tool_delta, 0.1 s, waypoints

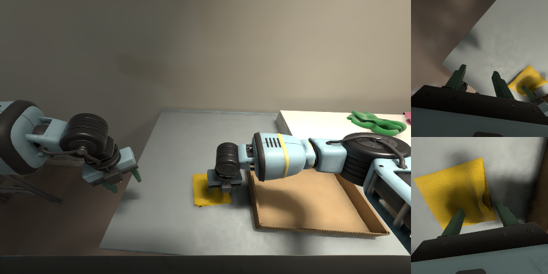R 62 551 247, -1 100 0, 100 2 8, 70. L -243 420 211, 0 100 0, 87 0 50, 60. Base. Head 0 46. Camera 573, 0 72 70, 100 0 0

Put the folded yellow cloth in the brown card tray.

R500500502498500500500 L500500500501500500500 B500499500 E498501
